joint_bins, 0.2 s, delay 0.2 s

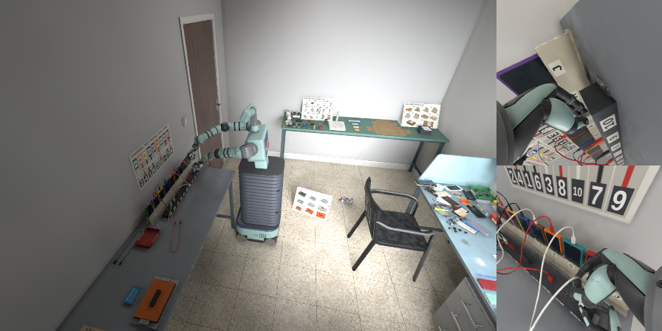R joints 95 19 -83 55 109 -47 69, 603 134 956, -29 54 -79, 96 20 -21, 0, tips 14 33 90, 16 43 92, 6 38 54. L joints 84 0 -108 38 70 -112 88, 607 105 829, 5 92 -39, -100 4 -5, 2, tips 10 -32 103, 18 -45 105, 4 -47 105. Torso joints 237. Base. Camera -264 1880 2147, 16 -82 -55, -98 -19 -1

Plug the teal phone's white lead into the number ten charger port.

128 128 128 129 128 128 128 0 128 128 128 128 128 128 128 128 128 130 129 130 130 129 126 128 0 121 151 140 130 113 137 129 119 133 128 128 128 128
